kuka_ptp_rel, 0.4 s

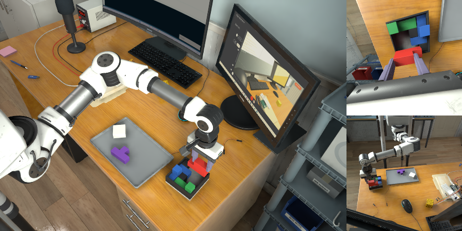R joints -14 106 95 98 74 83 -85, 662 -306 848, -1 0 -100, -4 100 0, 49. Torso joints 527. Base. Camera 183 -597 1661, 51 46 -73, 68 -73 2

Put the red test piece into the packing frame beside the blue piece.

PTP_REL {A1 0.02, A2 -0.50, A3 0.62, A4 0.12, A5 0.58, A6 -0.56, A7 -0.03}
GRIP(36.7)
